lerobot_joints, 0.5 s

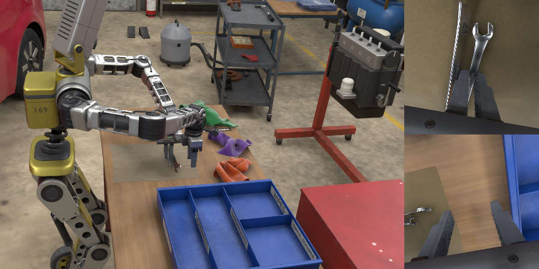R joints 97 39 -108 91 95 -77 51, 485 -189 132, 0 0 -100, 0 -100 0, 50. L joints 85 14 -112 86 86 -66 -16, 434 30 21, 0 0 -100, -100 0 0, 9. Torso joints 427. Base. Camera 86 -1706 1130, 24 84 -49, 97 -23 7
{"right_j1.pos": 97.1, "right_j2.pos": 38.9, "right_j3.pos": -107.7, "right_j4.pos": 91.2, "right_j5.pos": 95.3, "right_j6.pos": -76.7, "right_j7.pos": 50.7, "right_grip.pos": 45, "left_j1.pos": 84.8, "left_j2.pos": 14.2, "left_j3.pos": -112.2, "left_j4.pos": 86.2, "left_j5.pos": 86.1, "left_j6.pos": -66.3, "left_j7.pos": -16.1, "left_grip.pos": 9, "t1.pos": 426.9, "forward.pos": 0.0, "left.pos": 0.0, "turn_left.pos": 0.0}

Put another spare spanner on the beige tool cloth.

{"right_j1.pos": 97.1, "right_j2.pos": 38.9, "right_j3.pos": -107.7, "right_j4.pos": 91.2, "right_j5.pos": 95.3, "right_j6.pos": -76.7, "right_j7.pos": 50.7, "right_grip.pos": 45, "left_j1.pos": 84.8, "left_j2.pos": 14.2, "left_j3.pos": -112.1, "left_j4.pos": 86.1, "left_j5.pos": 86.3, "left_j6.pos": -66.4, "left_j7.pos": -16.5, "left_grip.pos": 25, "t1.pos": 426.7, "forward.pos": -0.2, "left.pos": 0.0, "turn_left.pos": 0.0}
